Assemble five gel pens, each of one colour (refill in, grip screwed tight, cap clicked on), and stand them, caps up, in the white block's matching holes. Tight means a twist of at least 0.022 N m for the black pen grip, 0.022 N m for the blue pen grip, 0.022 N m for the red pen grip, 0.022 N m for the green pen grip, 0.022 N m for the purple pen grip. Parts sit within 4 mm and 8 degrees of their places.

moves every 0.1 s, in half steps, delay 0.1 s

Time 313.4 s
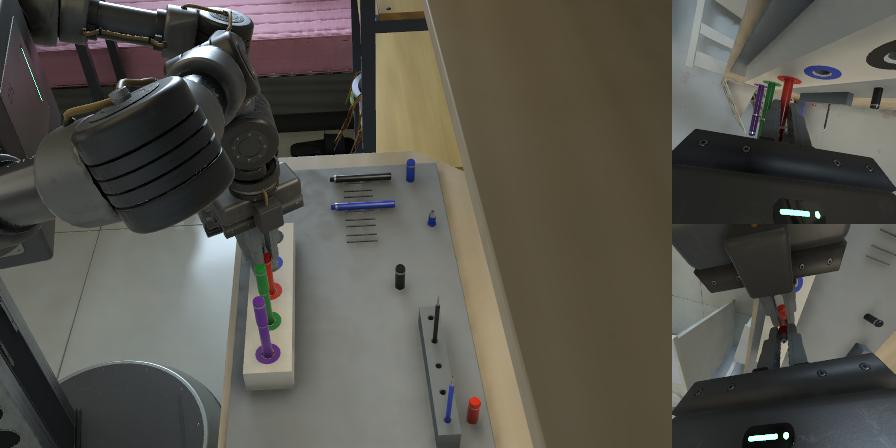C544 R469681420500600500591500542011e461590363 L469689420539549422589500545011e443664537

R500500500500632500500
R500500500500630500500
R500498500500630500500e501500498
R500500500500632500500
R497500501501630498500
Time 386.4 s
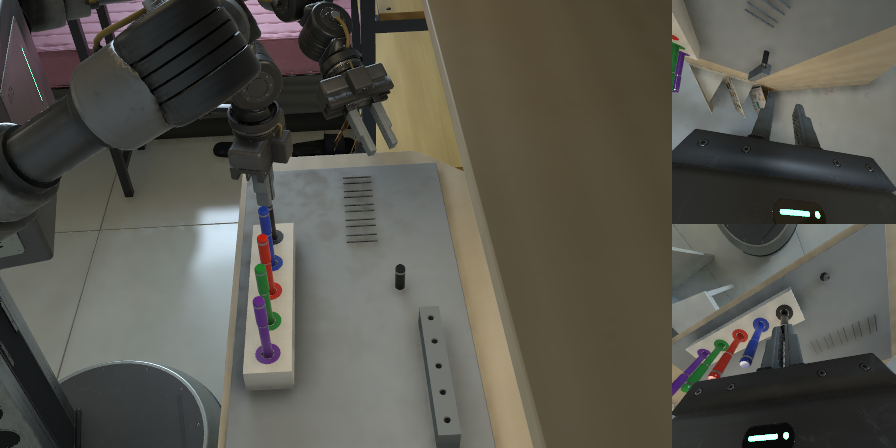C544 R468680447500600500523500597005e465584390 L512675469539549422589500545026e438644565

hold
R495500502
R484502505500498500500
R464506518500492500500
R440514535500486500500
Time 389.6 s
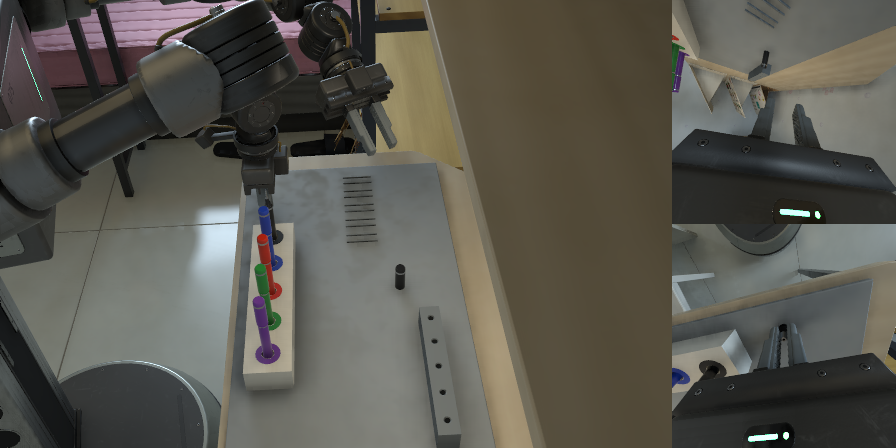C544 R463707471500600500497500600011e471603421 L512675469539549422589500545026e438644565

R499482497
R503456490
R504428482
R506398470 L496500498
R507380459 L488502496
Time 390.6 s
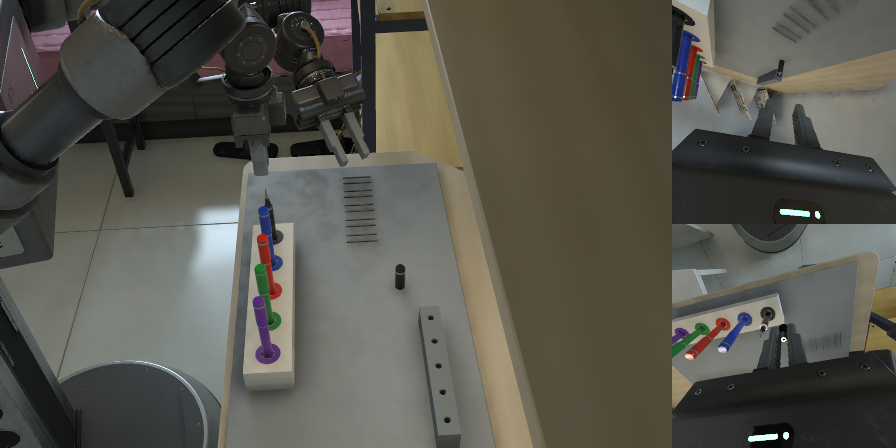C544 R467671455500600500497500600011e461578398 L498678465540549422589500545026e436648569

R510532458 L369528458498500499500e483532516
R505542480 L384530456e492532498
R503534495 L400534450
R500518500 L433534447
R498510499 L466534447
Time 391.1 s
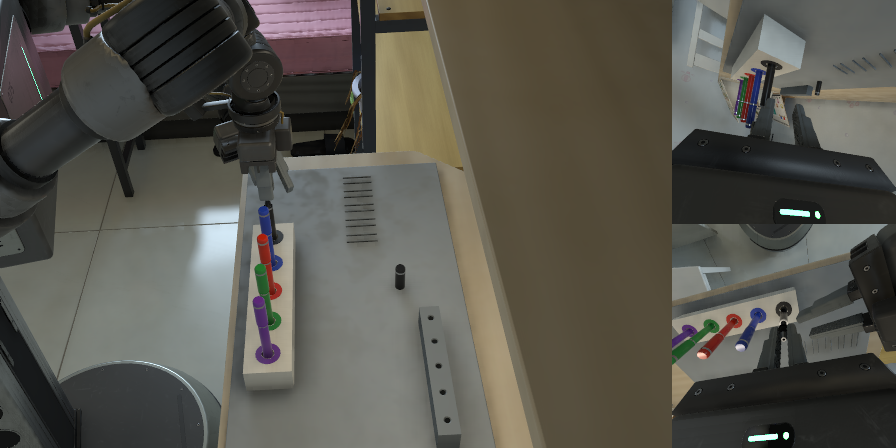C544 R468677447500600500497500600011e463581390 L470685454540548422589500546026e433657571

L493524461
L503514475
L504506491
hold
R500498500
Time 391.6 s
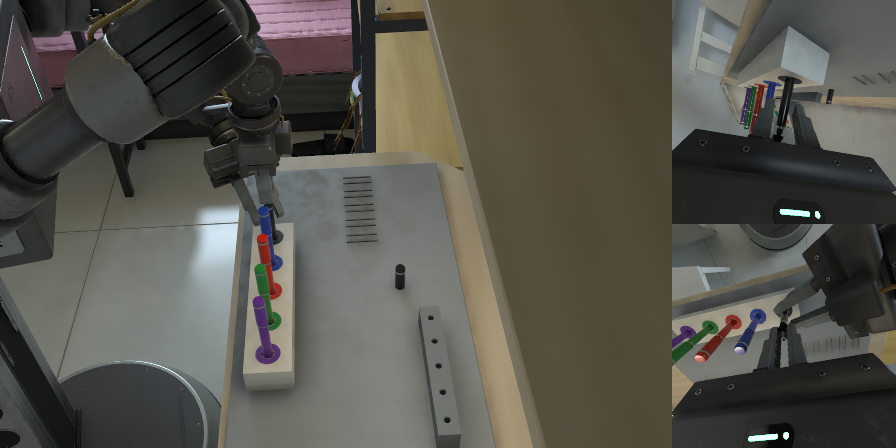C544 R468678447500600500497500600011e464582391 L468689447540548422589500545026e435662564

L500500500
hold
hold
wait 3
R500502500
R500506500
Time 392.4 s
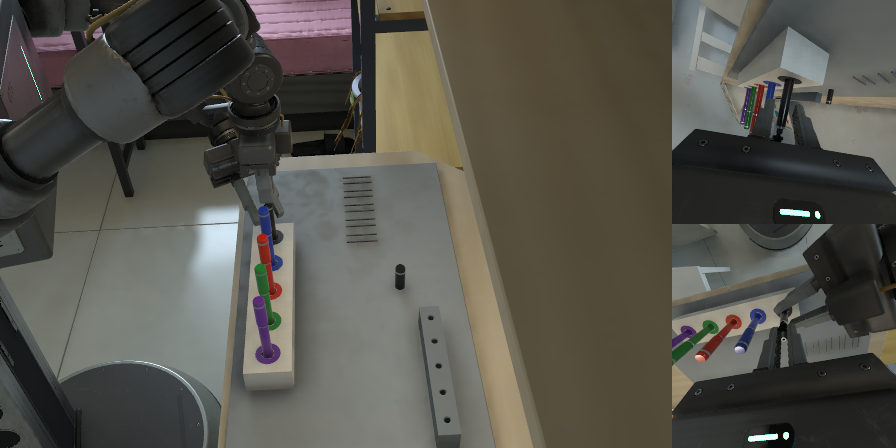C544 R468677447500600500497500600011e464582391 L468689447540548422589500545026e435662564

R500508500
R500510500
R500510500
R500510500
R500508500502500501500
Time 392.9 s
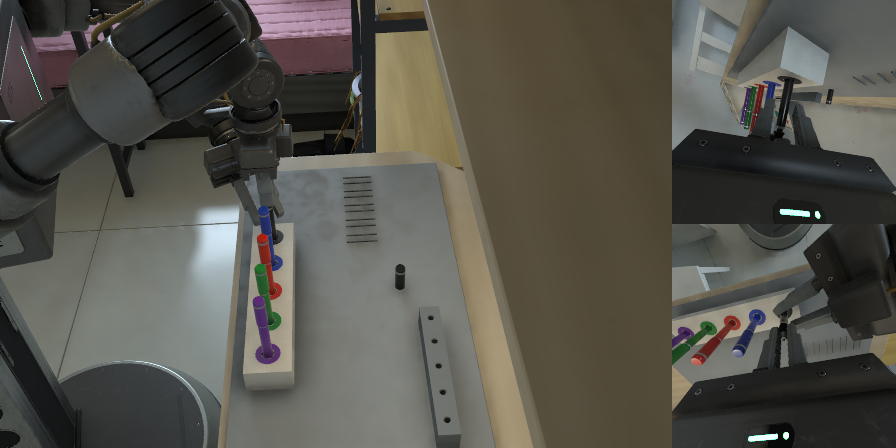C544 R468679447500600500497500600011e465583391 L468689447540548422589500545026e435662564

hold
R500500500500500500500
hold
hold
hold
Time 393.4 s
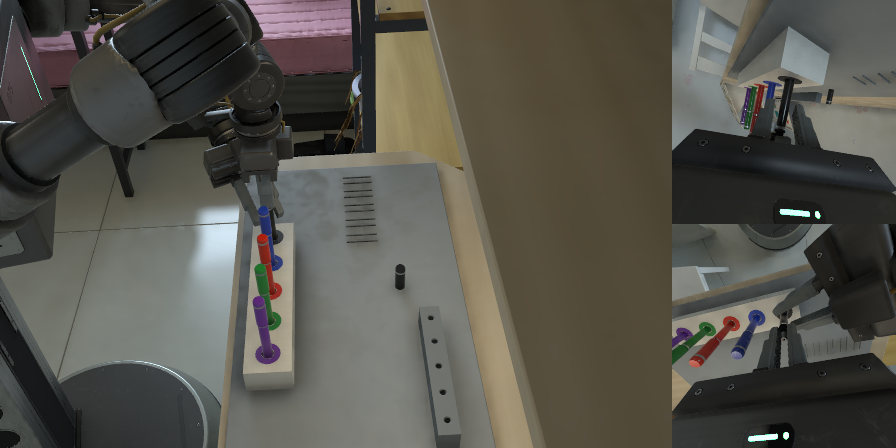C544 R468680447500600500497500600011e465583391 L468689447540548422589500545026e435662564

hold
hold
R500500500500516500500 L500500500500500500474
R500500500500538500500
R498500499500572500500
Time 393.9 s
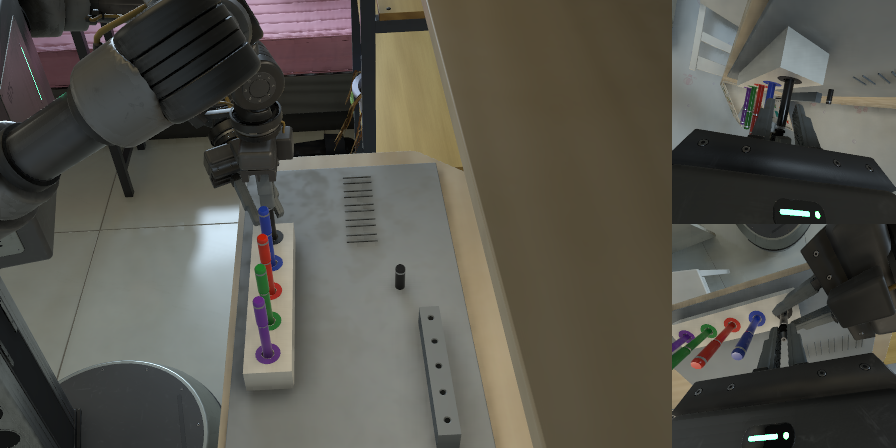C544 R469680447500600500503500600011e465583391 L468689447540548422589500545025e435662564

R498500499500600500500 L501500498
R499500497500618500500e504508496
R498500499500626500500
R498500499501632498500
R497500501500632500500e504508496
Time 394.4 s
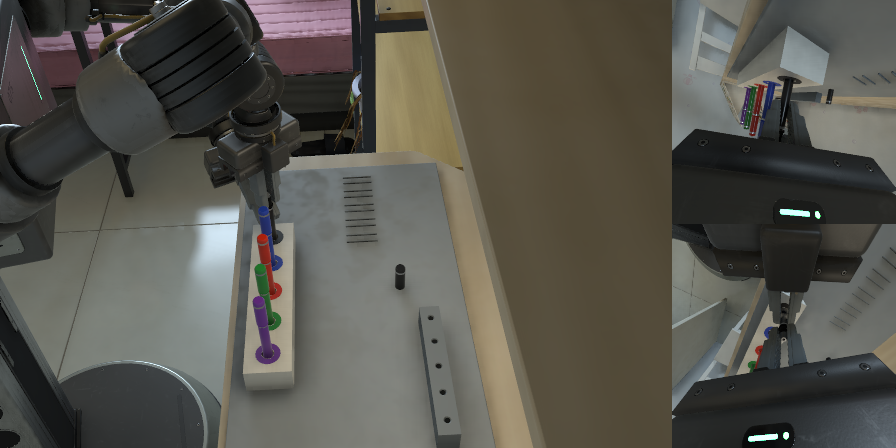C544 R468680447500600500580500560011e466585390 L468689447540548422589500545012e435662564

R498500499502632501500
R499500502502630501500
R499500502500630500500e504506500
R499500502500632500500
R497500501500632500500
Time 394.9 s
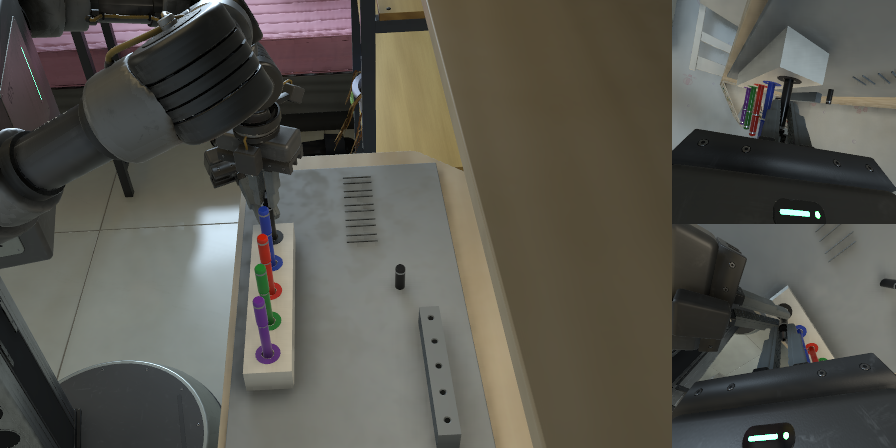C544 R468680447500600500589500455011e467588389 L468689447540549422589500545012e435662564

R497500501500632500500
R499500502500630500500e504506500
R499500502500630500500
R499500502500630500500
R499500502500632500500e503508499
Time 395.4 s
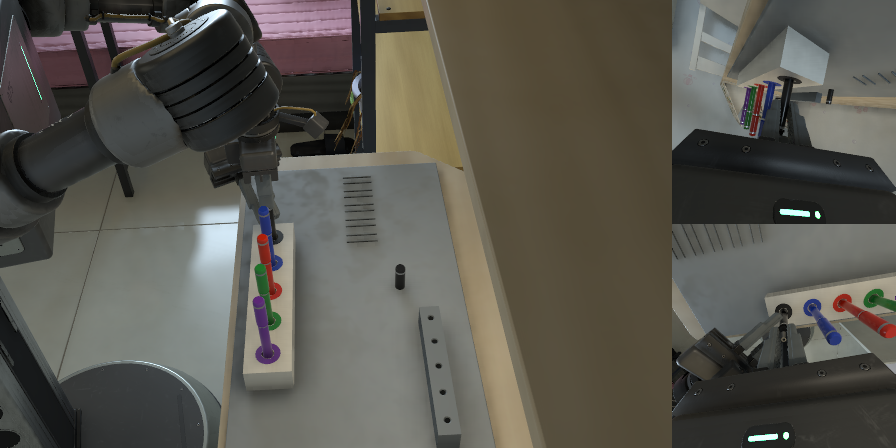C544 R468680447500600500500500400011e469590389 L468689447540549422589500545012e435662564

R501500503502632501500
R501500503502630501500
R501500503500632500500e496490503
R501500503500632500500e493482505
R499500502500632500500
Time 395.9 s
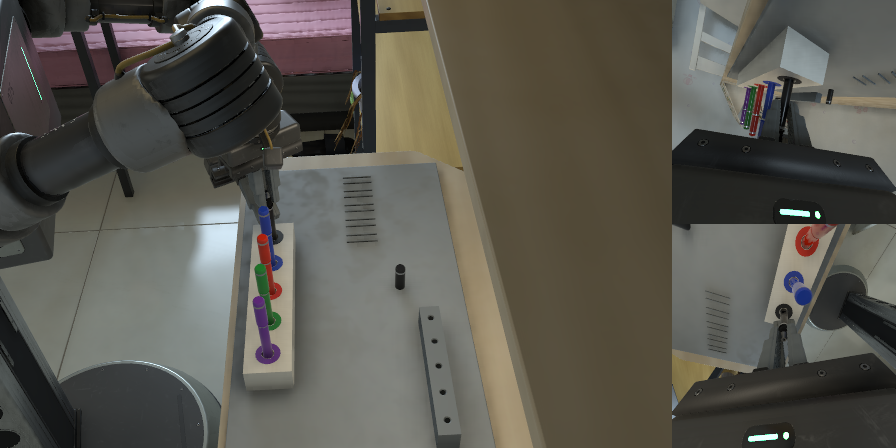C544 R468680447500600500410500455011e469591389 L468689447540549422589500545012e435662564

R500500500502632501500
R502500501502632501500e504510496 L501500498
R503500499502626501500
R500500500500600500500
R500500500500562500515
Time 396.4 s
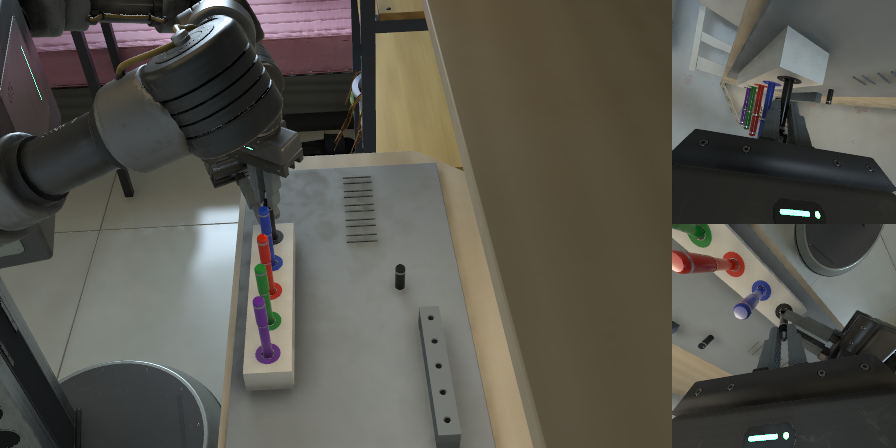C544 R468680447500600500419500559011e469592389 L468689447540549422589500545012e435662564

R500500500500496500513e497496501
R500500500500438500500e496492500
R498500499500396500500
R498500499500378500500
R500500500500370500500e495488502
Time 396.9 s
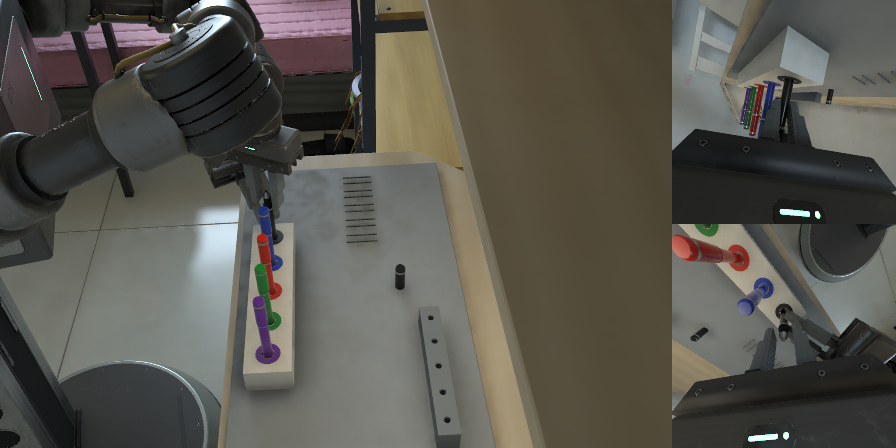C544 R468680447500600500405500531024e469591389 L468689447540549422589500545012e435662564

R500500500500370500500
R500500500500368500500
R498500499500368500500e495490502
R500500500500368500500
R500500500500368500500
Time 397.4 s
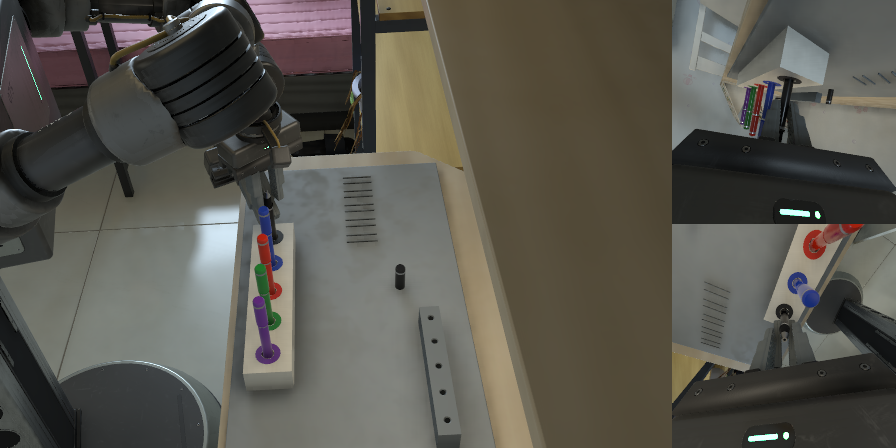C544 R468680447500600500430500429024e468589389 L468689447540549422589500545012e435662564

R500498500500370500500e495488502
R500498500501368498500
R498500499501368498500
R498500499500368500500e493488501
R500500500500368500500
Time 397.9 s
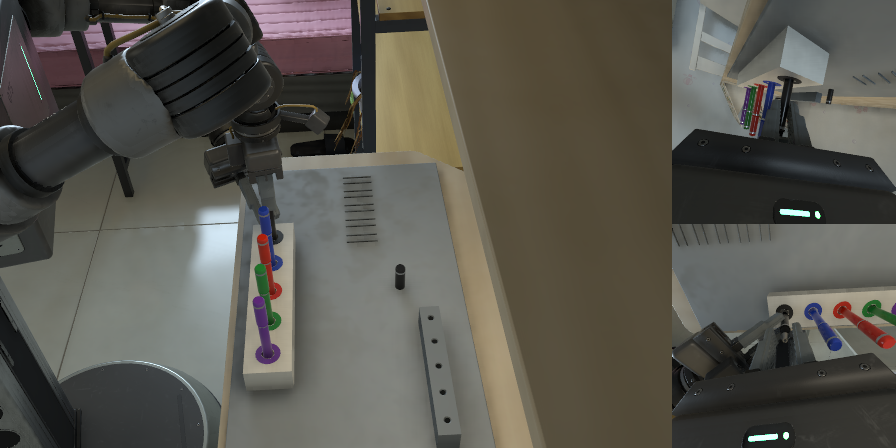C544 R468680447500600500532500405024e467587390 L468689447540549422589500545012e435662564

R500500500500368500500
R498500499500368500500e495490502
R498500499500370500500
R500500500500368500500
R500500500500368500500e492488503
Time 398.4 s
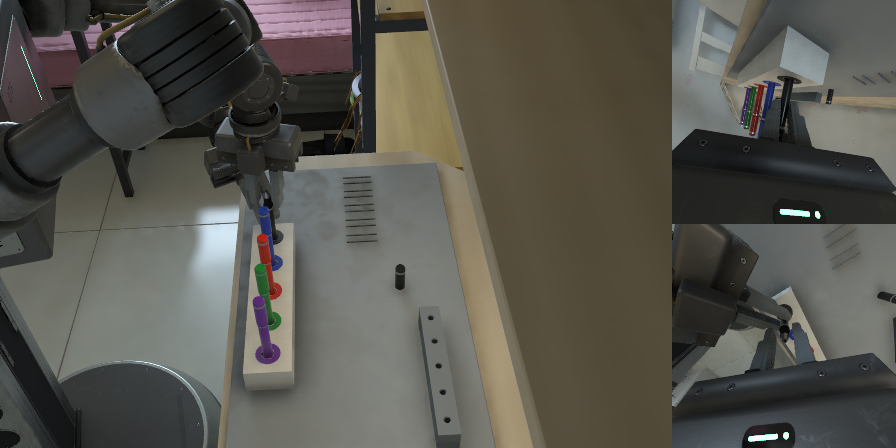C544 R468680447500600500599500487024e465584391 L468689447540549422589500545012e435662564

R500498500500370500500
R501498498500376500500
R500500500500400500500
R500500500500436500476
R500500500500500500500e497496501
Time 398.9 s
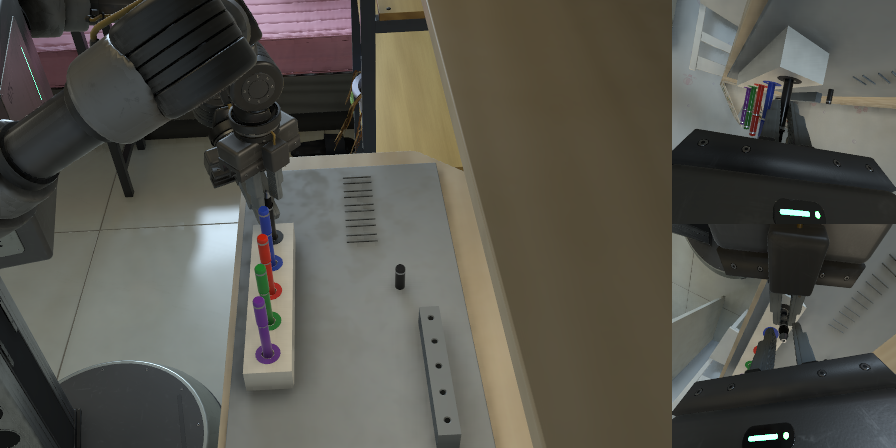C544 R468680447500600500566500575024e464582391 L468689447540549422589500545012e435662564

R500500500500560500500e501498498
R500500500500604500500
R500500500500622500500
R500500500500630500500e505510498
R500500500500632500500
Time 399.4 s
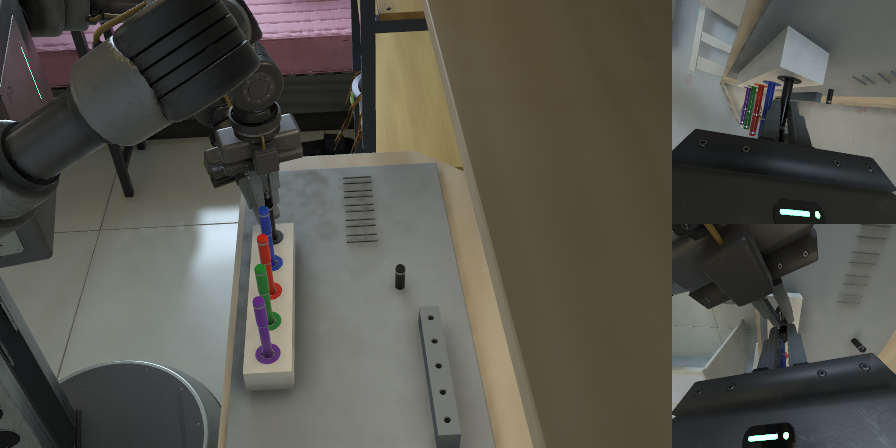C544 R468680447500600500598500522011e465583391 L468689447540549422589500545012e435662564

R498500499500632500500
R498500499500632500500e504508496
R498500499500632500500
R500500500500632500500
R499500502500630500500e506508496
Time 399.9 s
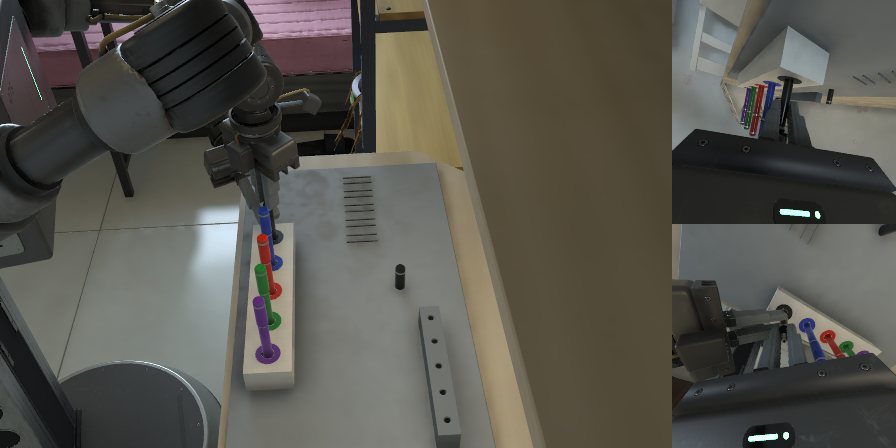C544 R468680447500600500562500422011e466585390 L468689447540549422589499545012e435662564

R499500502500630500500
R497500501500630500500
R497500501500632500500e504510496
R497500501502630501500
R499500502502632501500e504508496
